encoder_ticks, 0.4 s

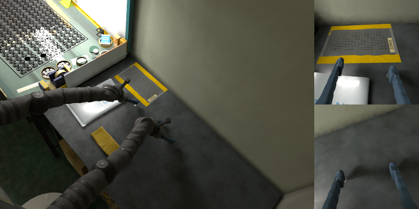R joints 73 -1 -108 16 -129 49 46, 842 -203 28, 60 -25 -76, -34 -94 4, 124. L joints 70 1 -87 24 59 -43 -137, 858 120 45, 69 3 -73, -13 -98 -17, 124. Camera 245 -434 1272, 47 27 -84, 68 -72 15
2877,2038,814,2234,582,2610,2577,124,2846,2058,1062,2324,2718,1557,490,124

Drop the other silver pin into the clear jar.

2921,2077,793,2348,554,2648,2617,84,2851,2076,1071,2403,2700,1530,568,87
